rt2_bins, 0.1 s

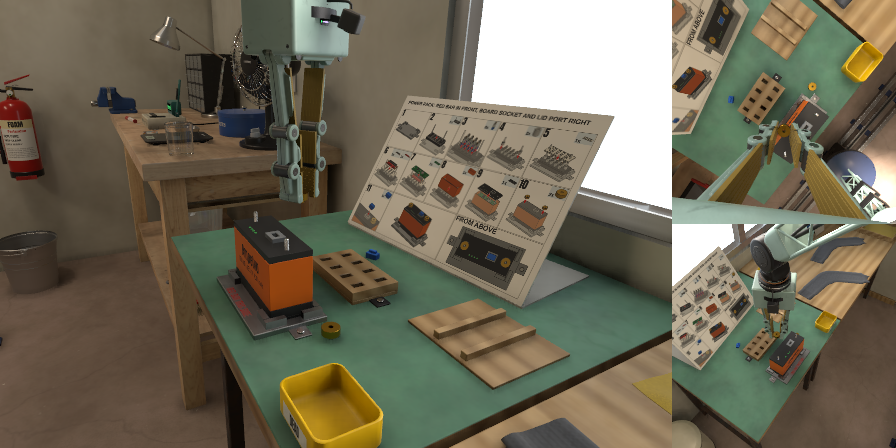R 865 -187 170, 0 -1 -100, -88 -47 0, 24. Camera 620 -735 325, 46 82 -34, 88 -48 2

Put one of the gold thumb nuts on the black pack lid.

0 123 134 128 128 128 140 235
